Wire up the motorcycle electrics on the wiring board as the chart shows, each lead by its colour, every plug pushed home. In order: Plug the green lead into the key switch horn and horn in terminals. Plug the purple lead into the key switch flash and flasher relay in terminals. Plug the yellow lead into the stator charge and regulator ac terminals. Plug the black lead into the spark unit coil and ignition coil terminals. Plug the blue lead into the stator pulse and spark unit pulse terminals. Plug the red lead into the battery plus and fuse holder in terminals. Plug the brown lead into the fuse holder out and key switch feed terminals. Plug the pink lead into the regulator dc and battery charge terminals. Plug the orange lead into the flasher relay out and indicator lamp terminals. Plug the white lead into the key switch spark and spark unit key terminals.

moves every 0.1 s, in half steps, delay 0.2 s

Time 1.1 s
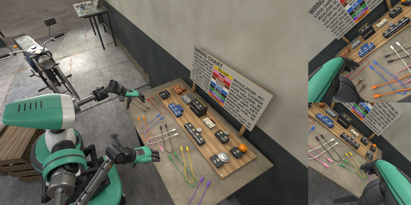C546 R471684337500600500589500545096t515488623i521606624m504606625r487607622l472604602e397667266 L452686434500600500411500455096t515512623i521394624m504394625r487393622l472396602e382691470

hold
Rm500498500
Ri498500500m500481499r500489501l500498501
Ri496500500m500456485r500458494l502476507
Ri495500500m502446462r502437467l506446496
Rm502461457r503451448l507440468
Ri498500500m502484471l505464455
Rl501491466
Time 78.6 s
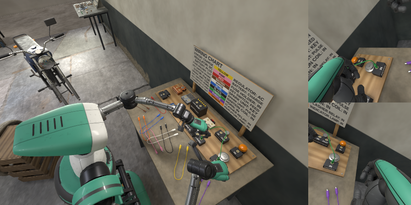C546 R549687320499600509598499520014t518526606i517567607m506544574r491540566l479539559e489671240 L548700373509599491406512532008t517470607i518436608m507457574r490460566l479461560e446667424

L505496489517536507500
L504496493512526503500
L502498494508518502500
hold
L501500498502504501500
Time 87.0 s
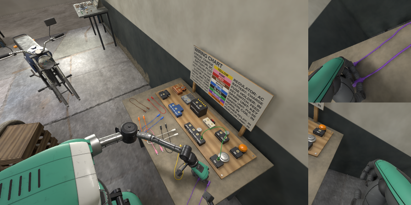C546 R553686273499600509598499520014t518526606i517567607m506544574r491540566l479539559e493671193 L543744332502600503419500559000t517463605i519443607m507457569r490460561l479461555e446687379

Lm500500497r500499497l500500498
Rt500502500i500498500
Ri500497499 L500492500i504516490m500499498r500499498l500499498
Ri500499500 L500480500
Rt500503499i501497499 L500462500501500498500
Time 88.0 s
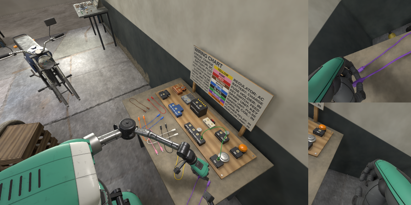C546 R553687273499600509598499520007t517531605i518563606m507543573r490540565l479539559e493671193 L542732332511599504419507559000t517463605i519443607m507455563r490458556l478459551e444683383

L482412505501502449500e446488554
L479410503502502447500
L478408504500502446500
L479404509500502446500
L483402510503502445500
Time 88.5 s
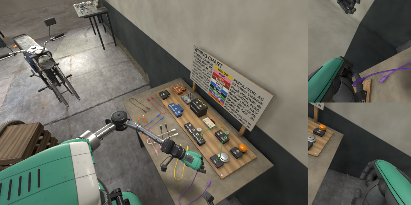C546 R553687273499600509598499520012t517528607i517566607m507544575r490540566l478539560e493671193 L539707334555583504432542560000t517463605i519443607m507455563r490457556l478459551e429682398

L485400508503502445500
L488398507501502444500
L488398507501500444500
L487396509502500447500
L487394511502500447500
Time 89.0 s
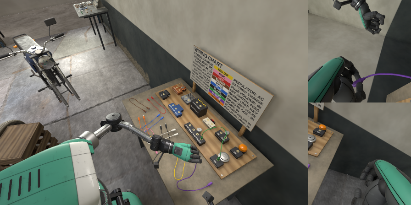C546 R553687273499600509598499520012t517528607i517566607m507544575r490540566l478539560e493671193 L536683336585552504457565562000t517463605i519443607m507455563r490457556l478459551e421689401

L489392511501500451500
L493392511501500459500
L498390508501500465500t503485492i504517489
L500388506502500471500
L499386504499500479500
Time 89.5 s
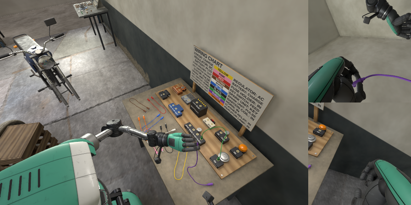C546 R553687273499600509598499520012t517528607i517566607m507544575r490540566l478539560e493671193 L533654338599514504486576564000t517463605i519443607m507455563r490457556l478459551e419699397

R498500501502500501500 L496382501500500485500
R487500511508504500500 L496382499e527414516
R473502522516508500500 L496382499e520400518
R458506534529514502500 L498382499e517394513
R447508544537518502500 L499384498e514396504
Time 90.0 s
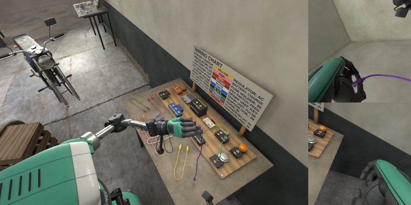C546 R551687275499599514598499518012t517528607i517566607m507544575r490540566l478539560e492671192 L533622338600501504497577564000t518464605i519443607m507455563r490457556l478459551e428682399

R437512549543522501500 L501390498e509400498
R432508552548524500500 L499398498e504406493
R431512556549524503500 L498416499e498422493
R434510561547522502500 L496428501e496438493
R445516572541520503500 L497450503e495458495
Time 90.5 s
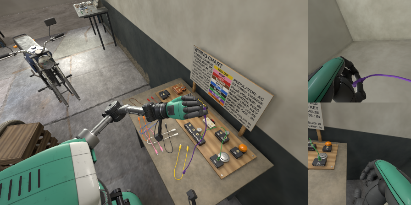C546 R536689289504587549600496498012t518528607i517566607m507544575r490540566l478539560e486670186 L533595338600501504497577564000t518463605i519443607m507455563r490457556l478459551e430658398

R462518581532516503500 L499466504e495472497
R483516578520510501500 L501480504e497482497
R501512566 L501492502499500498500e498494499
R507510550 Le500500500
R506504533
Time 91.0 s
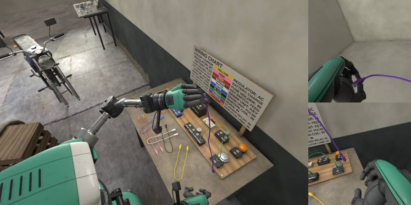C546 R528692306510573567599500486012t517528607i517566607m507544575r490540566l478539560e492676193 L533587338600501504497577564000t518463605i519443607m507455563r490457556l478459551e429651397

R502502517 Lt502485493i504517488
hold
hold
hold
hold
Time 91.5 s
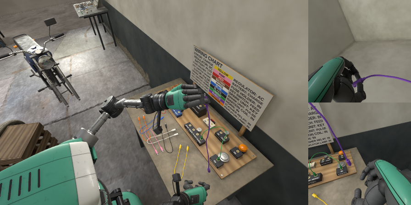C546 R528693313510573567599500486012t517528607i517566607m507544575r490540566l478539560e498680201 L533587338600500504498577564000t518464605i519443607m507455563r490457556l478459551e429651397

hold
hold
hold
hold
hold
